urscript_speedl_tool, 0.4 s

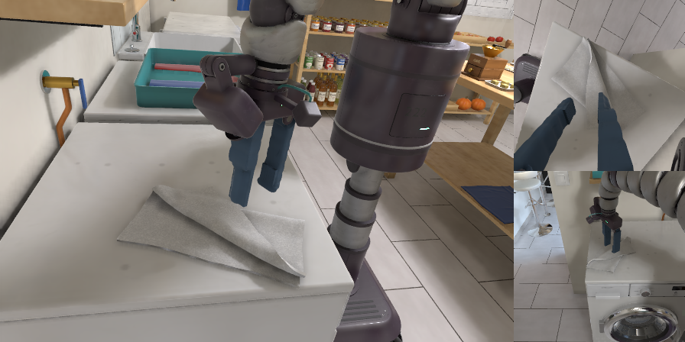R 6 317 447, -9 100 -3, -70 -8 -71, 54. Camera 411, 5 52 85, 100 -10 0

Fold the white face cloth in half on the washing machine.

speedl(in_tool([-0.173, -0.009, 0.014, -0.14, 0.05, 0.34]), a=5)
rq_move(130)
